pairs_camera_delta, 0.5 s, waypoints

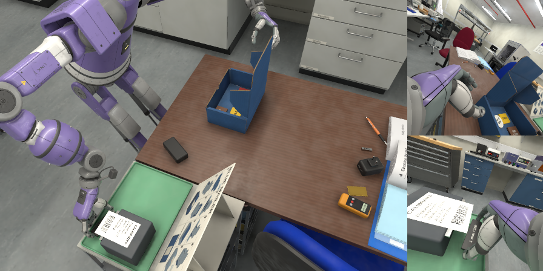R -321 279 1057, 29 71 64, -55 67 -50, 53, tips 15 -1 124, 15 89 123, 6 45 65, -10 42 58. L 238 -375 1362, -35 92 -15, -92 -30 27, 52, tips 15 -14 124, 21 -81 126, 4 -80 125, -12 -81 122. Base. Camera 1771, -4 -60 -80

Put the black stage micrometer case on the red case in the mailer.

R: position x=+6 y=-40 z=+18 rotation rx=-0.2 ry=-1.6 rz=-1.9 grip=-14 thumb thumb_x=+0 thumb_y=+10 thumb_z=+1 index index_x=+0 index_y=-8 index_z=+0 middle middle_x=+0 middle_y=+0 middle_z=+0 ring ring_x=+0 ring_y=+0 ring_z=+0 | L: position x=+0 y=+0 z=+0 grip=-1 thumb thumb_x=+0 thumb_y=+0 thumb_z=+0 index index_x=+0 index_y=+0 index_z=+0 middle middle_x=+0 middle_y=+0 middle_z=+0 ring ring_x=+0 ring_y=+0 ring_z=+0 | base forward=+0 left=+0 turn_left=+0.0
